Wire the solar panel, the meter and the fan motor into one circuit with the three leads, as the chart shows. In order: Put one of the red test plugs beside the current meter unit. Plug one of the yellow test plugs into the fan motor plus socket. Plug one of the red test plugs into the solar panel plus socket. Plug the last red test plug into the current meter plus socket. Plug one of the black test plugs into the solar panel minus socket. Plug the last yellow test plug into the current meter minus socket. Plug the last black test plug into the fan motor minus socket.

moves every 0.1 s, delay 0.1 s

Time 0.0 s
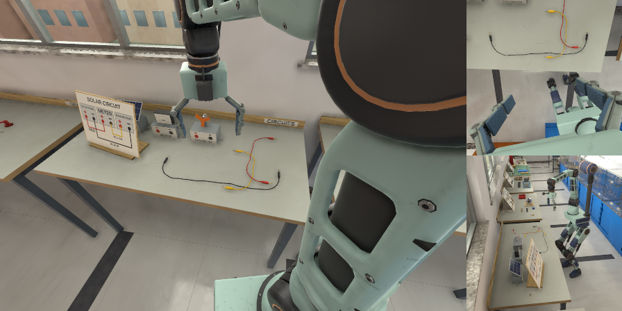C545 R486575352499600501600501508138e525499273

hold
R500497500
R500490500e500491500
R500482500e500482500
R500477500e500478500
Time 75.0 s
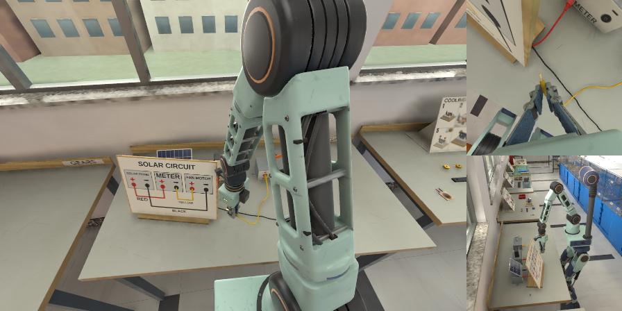C545 R502658339498600500560502580010e517510303

R510503526500519500500
R507503526501519500500
R504503527501518500500
R501503527500518500500e491510512
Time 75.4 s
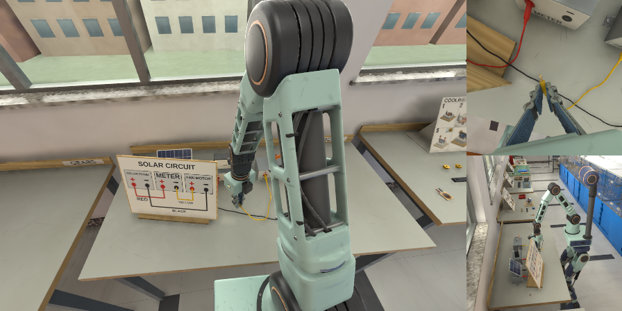C545 R507659350498600500580502560010e518513309

R498503527500518500500
R495503526501518499500
R494504525501518499500
R494506526500518500500
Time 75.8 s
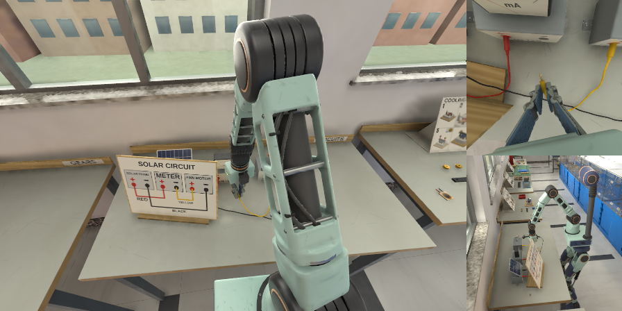C545 R506661361498600500593502536010e513518314

R494507526500517500500
R495507524500514500500
R496505516501509500500
R499502508501504500500
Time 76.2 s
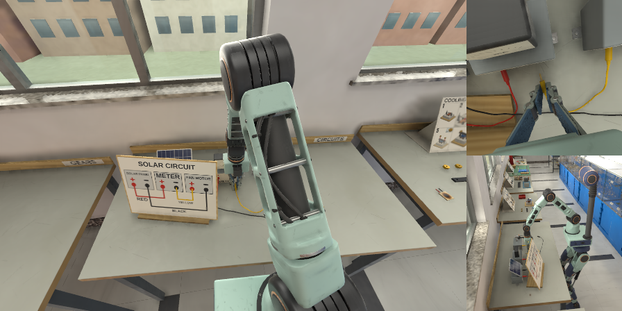C545 R504663372499600500599501512010e509524320

R500500503
hold
hold
hold
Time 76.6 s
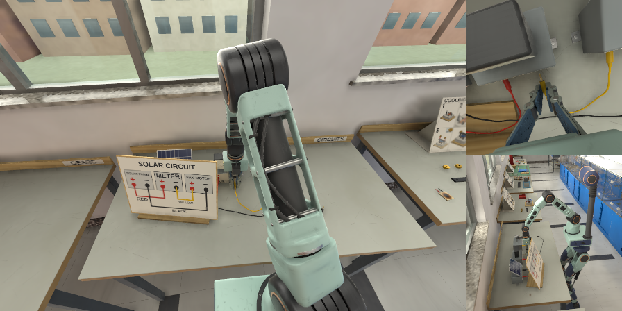C545 R503664374499600501600501508010e508525321

R500500504
R500501508
R500501510499500500500
R500500511
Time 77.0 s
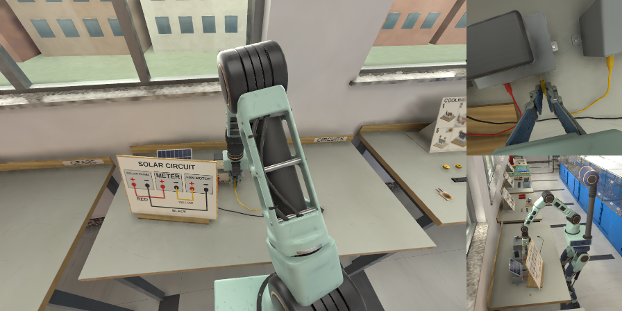C545 R503664377499600501600501508010e508526322

R500500513
R499500516
R500501516
R500501513
